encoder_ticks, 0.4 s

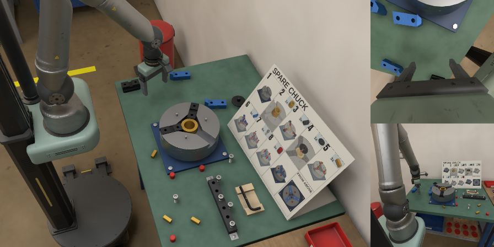R joints 2 9 8 135 -3 36 72, 379 31 108, 0 -1 -100, -90 -44 0, 88. Torso joints 540. Base. Camera 155 -968 1140, 21 59 -78, 95 -31 1
2072,2152,2139,3582,2016,2460,2865,88,540,0,0,2048

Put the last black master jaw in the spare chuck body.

1897,2148,2173,3656,2013,2393,3306,88,540,0,0,2048
